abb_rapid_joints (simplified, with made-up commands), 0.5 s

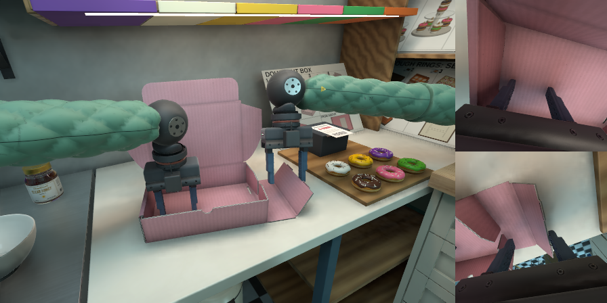R joints 76 55 -73 121 -76 96 -88, 601 -205 58, -26 17 -95, -43 -90 -4, 66. L joints 98 34 -103 112 93 -80 56, 692 40 15, 0 0 -100, -35 -94 0, 59. Torso joints 566. Base. Camera 246 169 354, 78 -47 -40, -53 -85 -4
T_ROB_R: MoveAbsJ [76.3,55.3,-72.9,121.0,-76.1,96.2,-88.0], v10, fine, tool0;
T_ROB_R: g_MoveTo 65.8;
T_ROB_L: MoveAbsJ [97.9,33.7,-102.6,111.6,92.7,-79.8,56.5], v10, fine, tool0;
T_ROB_L: g_MoveTo 59.5;
Set_torso [565.8];
Set_base [0.0,0.0,0.0];

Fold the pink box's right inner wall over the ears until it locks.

T_ROB_R: MoveAbsJ [77.0,54.9,-73.8,123.3,-82.2,96.4,-87.6], v20, fine, tool0;
T_ROB_R: g_MoveTo 30.7;
T_ROB_L: MoveAbsJ [97.2,33.6,-103.1,111.4,91.9,-79.2,56.6], v10, fine, tool0;
Set_torso [564.7];
Set_base [0.0,-0.1,0.0];
